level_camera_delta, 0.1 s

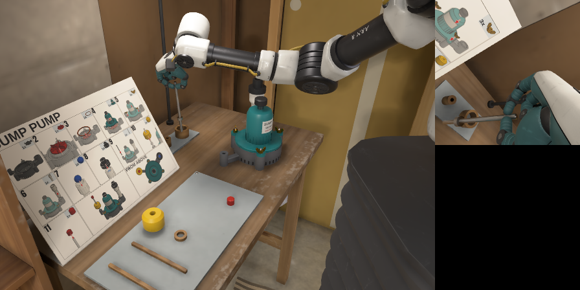R -124 394 964, 18 93 33, -89 1 45, 0, tips 18 36 107, 20 53 109, 7 45 63, -10 43 56, -22 41 51. Base. Camera 1410, 0 52 85, 100 0 0

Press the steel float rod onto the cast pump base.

R502495495501500500501t501512493i501488491m500500501r500499500l500500500 B485539478
